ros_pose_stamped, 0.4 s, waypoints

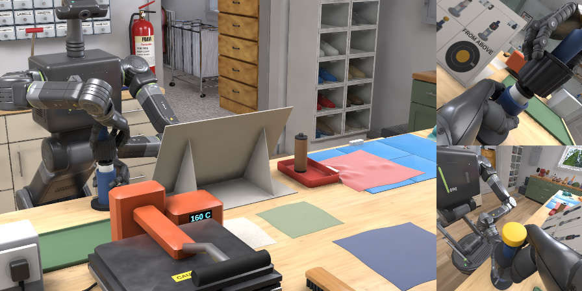R 497 -157 1036, -46 -11 -88, -23 97 0, 58, tips 15 10 124, 21 82 125, 4 83 125, -12 77 122, -28 78 109. L 504 -167 907, 51 -81 -28, -85 -53 0, 40, tips 15 -20 124, 23 -74 125, 4 -77 125, -12 -80 121, -27 -88 110. Base. Camera 1957 -901 1539, -74 59 -31, 62 78 0
right_pose: {position: {x: 0.4971, y: -0.1571, z: 1.0364}, orientation: {x: 0.114, y: -0.964, z: 0.027, w: 0.240}}
right_gripper: {position: 0.0577}
right_thumb: {thumb_x: 0.0148, thumb_y: 0.0097, thumb_z: 0.1244}
right_index: {index_x: 0.0212, index_y: 0.0818, index_z: 0.1253}
right_middle: {middle_x: 0.0038, middle_y: 0.0831, middle_z: 0.1255}
right_ring: {ring_x: -0.0123, ring_y: 0.0775, ring_z: 0.1215}
right_little: {little_x: -0.0278, little_y: 0.0778, little_z: 0.1094}
left_pose: {position: {x: 0.5040, y: -0.1666, z: 0.9069}, orientation: {x: 0.700, y: -0.389, z: 0.525, w: 0.289}}
left_gripper: {position: 0.0400}
left_thumb: {thumb_x: 0.0153, thumb_y: -0.0202, thumb_z: 0.1240}
left_index: {index_x: 0.0228, index_y: -0.0735, index_z: 0.1253}
left_middle: {middle_x: 0.0039, middle_y: -0.0769, middle_z: 0.1248}
left_ring: {ring_x: -0.0116, ring_y: -0.0800, ring_z: 0.1212}
left_little: {little_x: -0.0272, little_y: -0.0875, little_z: 0.1097}
base: {forward: 0.0000, left: 0.0000, turn_left: 0.000}

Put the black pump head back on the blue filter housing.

right_pose: {position: {x: 0.4978, y: -0.1558, z: 1.0147}, orientation: {x: 0.126, y: -0.963, z: 0.031, w: 0.238}}
right_gripper: {position: 0.0428}
right_thumb: {thumb_x: 0.0158, thumb_y: 0.0417, thumb_z: 0.1185}
right_index: {index_x: 0.0209, index_y: 0.0648, index_z: 0.1232}
right_middle: {middle_x: 0.0041, middle_y: 0.0721, middle_z: 0.1235}
right_ring: {ring_x: -0.0118, ring_y: 0.0739, ring_z: 0.1209}
right_little: {little_x: -0.0277, little_y: 0.0776, little_z: 0.1094}
left_pose: {position: {x: 0.5040, y: -0.1659, z: 0.9028}, orientation: {x: 0.702, y: -0.389, z: 0.522, w: 0.287}}
left_gripper: {position: 0.0248}
left_thumb: {thumb_x: 0.0137, thumb_y: -0.0554, thumb_z: 0.1120}
left_index: {index_x: 0.0208, index_y: -0.0534, index_z: 0.1202}
left_middle: {middle_x: 0.0037, middle_y: -0.0650, middle_z: 0.1218}
left_ring: {ring_x: -0.0116, ring_y: -0.0742, ring_z: 0.1205}
left_little: {little_x: -0.0274, little_y: -0.0886, little_z: 0.1097}
